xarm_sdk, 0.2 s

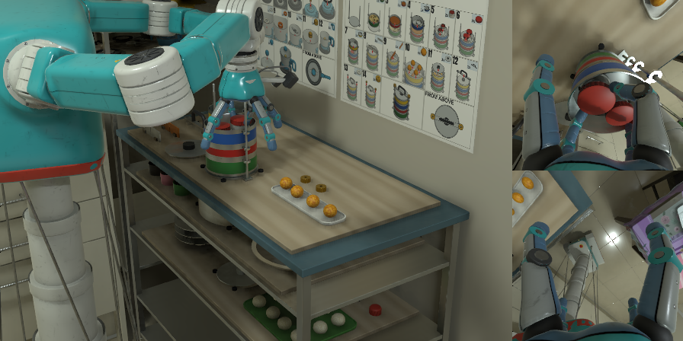R 366 -333 289, 0 0 -100, -92 -40 0, 126, tips 0 -83 117, 83 0 117, 0 83 117, -83 0 117. L 484 164 149, -11 -3 -99, 28 -96 0, 48, tips 0 31 123, 79 0 121, 0 -31 123, -76 0 122. Base. Camera 63 -1543 750, 24 89 -39, 96 -27 -2
right.set_servo_cartesian([365.9, -332.6, 288.7, 179.8, -0.2, -66.7])
right.set_gripper_position(850)
right.move_thumb(0.0, -83.0, 117.3)
right.move_index(82.6, 0.0, 117.2)
right.move_middle(0.0, 83.1, 117.4)
right.move_ring(-82.7, 0.0, 117.4)
left.set_servo_cartesian([484.3, 164.0, 148.8, -179.8, 6.7, 16.5])
left.set_gripper_position(326)
left.move_thumb(0.0, 30.6, 122.7)
left.move_index(78.9, 0.0, 120.7)
left.move_middle(0.0, -31.2, 122.7)
left.move_ring(-75.9, 0.0, 121.8)
base.move(0.0, 0.0, 0.0)

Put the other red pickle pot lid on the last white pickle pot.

right.set_servo_cartesian([365.7, -332.5, 288.8, 179.8, -0.2, -66.7])
right.move_index(82.7, 0.0, 116.7)
right.move_middle(0.0, 83.0, 117.5)
right.move_ring(-82.6, 0.0, 117.5)
left.set_servo_cartesian([484.2, 164.1, 143.9, -179.9, 6.6, 16.5])
left.set_gripper_position(227)
left.move_thumb(0.0, 22.7, 120.5)
left.move_index(79.0, 0.0, 120.6)
left.move_middle(0.0, -19.9, 119.2)
left.move_ring(-76.4, 0.0, 121.3)
